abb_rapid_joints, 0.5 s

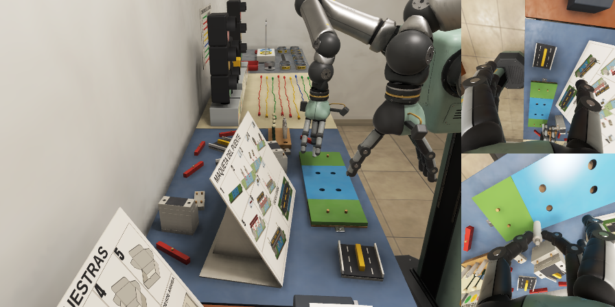R joints 116 25 -112 130 -67 12 128, 382 -86 120, 0 0 -100, 42 91 0, 10, tips 0 -16 144, 23 78 145, 0 12 146, -23 78 145. L joints 8 131 3 131 -69 37 -48, 349 400 265, 0 0 -100, 100 -8 0, 126, tips 0 76 145, 23 -74 147, 0 -74 147, -23 -74 147. Torso joints 630. Base. Camera 676 1082 636, -1 -90 -43, -100 2 -3
T_ROB_R: MoveAbsJ [116.3,24.8,-111.7,129.9,-67.2,11.5,127.8], vmax, fine, tool0;
T_ROB_R: g_MoveTo 10.2;
T_ROB_R: Set_thumb [0.0,-16.2,144.2];
T_ROB_R: Set_index [23.0,77.6,144.9];
T_ROB_R: Set_middle [0.0,11.7,145.8];
T_ROB_R: Set_ring [-23.0,77.6,144.9];
T_ROB_L: MoveAbsJ [7.7,130.6,3.4,131.4,-68.5,36.8,-47.7], vmax, fine, tool0;
T_ROB_L: g_MoveTo 126.1;
T_ROB_L: Set_thumb [0.0,75.7,144.9];
T_ROB_L: Set_index [23.0,-74.1,146.5];
T_ROB_L: Set_middle [0.0,-74.1,146.5];
T_ROB_L: Set_ring [-23.0,-74.1,146.5];
Set_torso [630.4];
Set_base [0.0,0.0,0.0];

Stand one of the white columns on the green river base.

T_ROB_R: MoveAbsJ [112.8,17.4,-112.1,126.0,-65.3,8.7,130.6], vmax, fine, tool0;
T_ROB_R: g_MoveTo 0.0;
T_ROB_R: Set_thumb [0.0,-5.2,140.0];
T_ROB_R: Set_index [23.0,77.4,145.0];
T_ROB_R: Set_middle [0.0,-5.7,138.0];
T_ROB_R: Set_ring [-23.0,77.4,145.0];
T_ROB_L: MoveAbsJ [7.8,130.6,3.4,131.4,-68.6,36.9,-47.7], vmax, fine, tool0;
Set_base [0.1,0.1,0.0];
